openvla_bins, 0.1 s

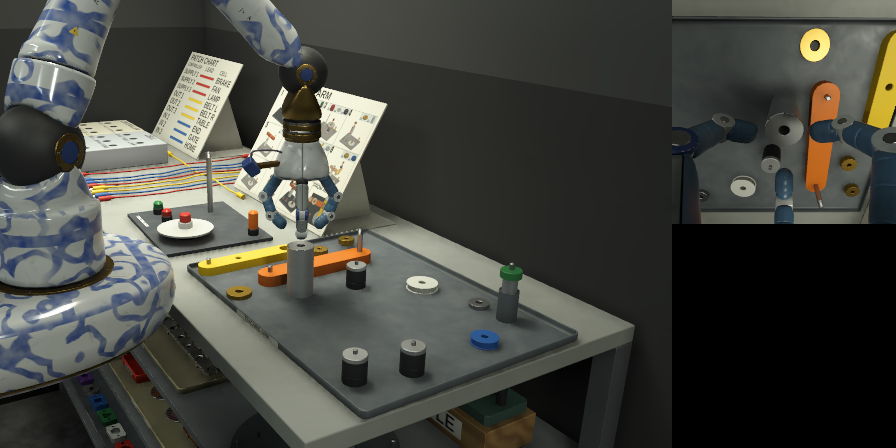R -57 9 1156, -3 95 32, -7 -33 94, 53, tips 0 -35 135, 30 17 136, -30 18 136. Base. Camera 499, 3 -95 -32

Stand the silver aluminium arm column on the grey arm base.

128 131 129 128 128 128 96 128 128 128 128 128 128 128 128 128 128 128 128
